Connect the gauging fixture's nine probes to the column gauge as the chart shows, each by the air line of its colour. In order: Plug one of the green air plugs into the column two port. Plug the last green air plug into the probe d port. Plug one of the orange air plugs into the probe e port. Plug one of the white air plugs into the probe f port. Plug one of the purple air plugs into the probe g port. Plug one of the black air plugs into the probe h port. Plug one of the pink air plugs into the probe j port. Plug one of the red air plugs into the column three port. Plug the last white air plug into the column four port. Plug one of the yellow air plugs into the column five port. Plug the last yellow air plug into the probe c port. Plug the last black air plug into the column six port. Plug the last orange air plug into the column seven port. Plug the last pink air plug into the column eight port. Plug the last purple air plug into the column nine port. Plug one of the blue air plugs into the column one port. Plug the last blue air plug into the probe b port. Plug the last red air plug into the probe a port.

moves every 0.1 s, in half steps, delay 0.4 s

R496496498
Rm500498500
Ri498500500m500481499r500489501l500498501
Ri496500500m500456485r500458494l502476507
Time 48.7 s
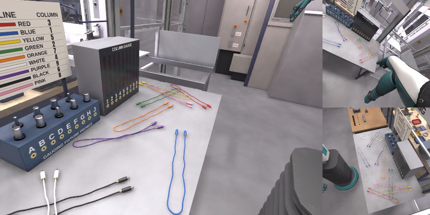C529 R654499451500600500414500551096t515488623i521606624m504606625r487607622l472604602e719508406

Ri495500500m502445462r502437467l506446496
Rm502459456r503449447l507439468
Ri498500500m502482469r502476456l505461455
Rl501489465
Rm500499494r500500496l500501484
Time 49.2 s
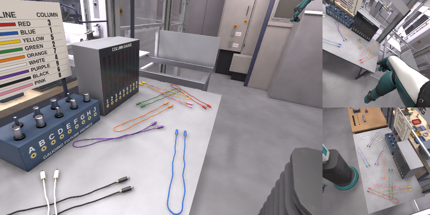C529 R654499451500600500414500551086t515488623i518605624m504573618r487577620l473589608e719508406

Rm500500495r500500498l500501494
Rr500501496l501500497 B503500502
B510499507
Rr500500498 B520499513
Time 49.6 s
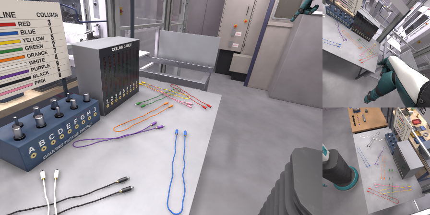C529 R654499451500600500414500551072t515488623i516605624m506544579r490539570l478539564e719508406

Rr500500499 B529499519
B538499525
B544499530
B548499532
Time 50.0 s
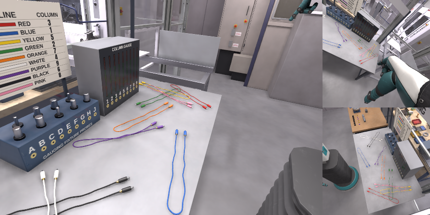C529 R652498452499600500413499550072t515488623i516605624m506544574r490540567l479539560e717508408

B551498534
B550498534
B548499533
B544499529
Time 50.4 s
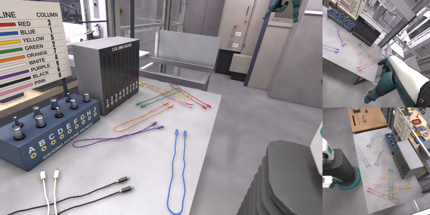C529 R625499462500600500410500543072t515488623i516605624m506544574r490540566l479539560e697507420

B538499525
B530499520
B520499514
B510499507
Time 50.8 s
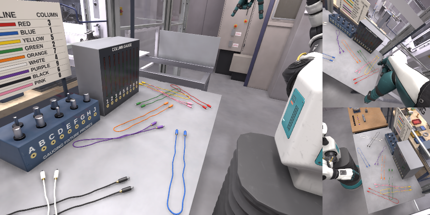C529 R593499471500600500406500534072t515488623i516605624m506544574r490540566l479539560e669508437

hold
hold
hold
hold
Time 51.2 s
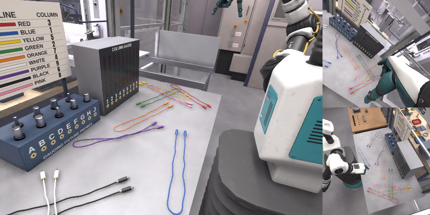C529 R575499474500600500404500529072t515488623i516605624m506544574r490540566l479539560e650508445

hold
hold
R488500502
R474508506496502500500
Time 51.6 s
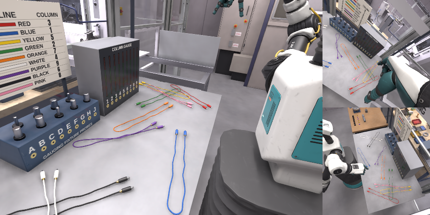C529 R577499474499600500404499529072t515488623i516605624m506544574r490540566l479539560e649508446

R451522514492504503500
R427538524488504504500
R405556530483506504500
R389572532479508504500
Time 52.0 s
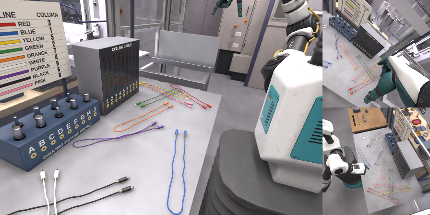C529 R575499474500600500404500529072t515488623i516605624m506544574r490540566l479539560e649508446

R379590530476510505500
R375606526474512505500
R372622521472514506500
R378634513470516505500
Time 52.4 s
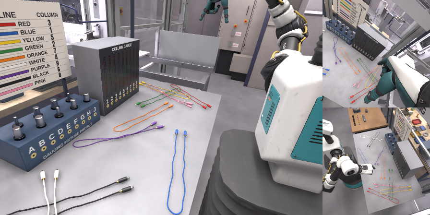C529 R561508479497599490406501533072t515488623i516605624m506544574r490540566l479539560e642511452

R386642505469516507500
R399644498470518505500
R413642490471518503500
R431632484473518502500
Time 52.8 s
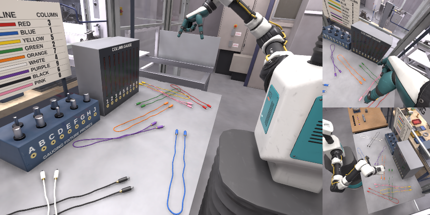C529 R537530484493596472408505540072t515488623i516606624m506544574r490540566l479539560e629522461

R445618482475516503500
R462596482480514502500
R475574483484512502500
R484548487491508501500
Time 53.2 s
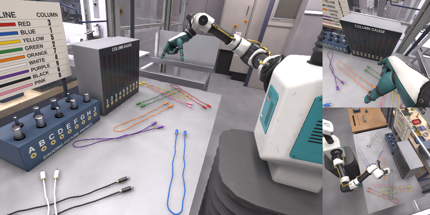C529 R518559483486587453413512548072t515488623i516606624m506544574r490540566l479539560e618541466

R492522492496504500500
hold
R501498498
hold
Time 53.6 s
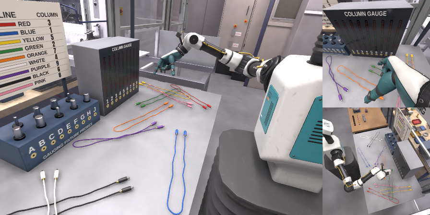C529 R510577480481580443418518554072t515488623i516606624m506544574r490540566l479539560e614555465

R502496496
R499498497t500505501i500495501
R492516499t500512501i500489501
R480538502502502501500t500513501i500487501
R468562504509506504500t500512498i500486494
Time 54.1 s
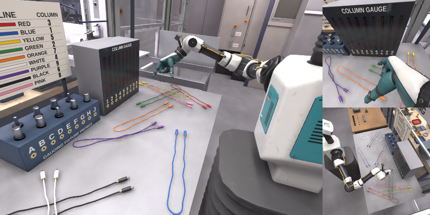C529 R510579479480579442418519554072t515488623i516606624m506544574r490540566l479539560e613557465

R459576505517510507500t500510493i500487487
R457584504518510508500t500513484i500488483
R457584504520510508500t501510485i501490489
R459586505520512508500t501511489i501490495
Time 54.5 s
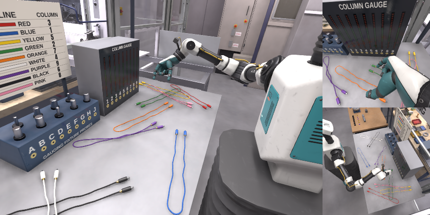C529 R507584480480580443419518555053t515500624i516593625m506544574r490540566l479539560e610563464

R460584503518512508500t501511496i501490499
R465574501513508505500t501510498i501494499
R471556497t501509500i501495500
R483536495t499498499i500498499l500500499
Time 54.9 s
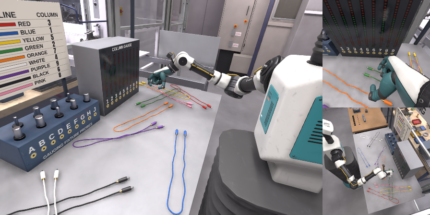C529 R499601482472585455422507562030t516515609i516576608m506544574r490540566l479539560e603580457

R492518492t500502498i501492497m500500498r500501498l500500498
R500504496t500500499i500498500m501500500r500501500l500500499
Rt501502500m500500501l500500501
Rt500501501i500500501r500500501l500500501
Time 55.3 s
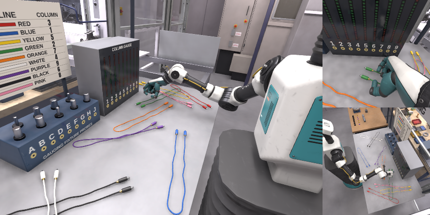C529 R492616483468587462424501565014t517527607i517568608m506544574r490540566l479539560e596593447

Rt500506498i501493497m500500499r500500498l500500499
Rt500502500i500501500m500501500r500499500l501500500
Ri499502501m500500501
Ri499504502m500500501r500500501
Rt500499501
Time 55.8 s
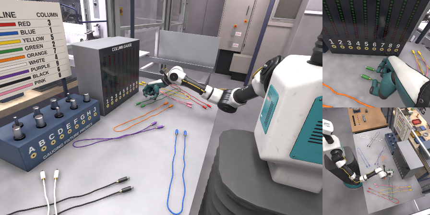C529 R491617482468587462424500566012t517527606i518565607m506543574r490541566l478539560e595595446

hold
R502494494
R502492494
hold
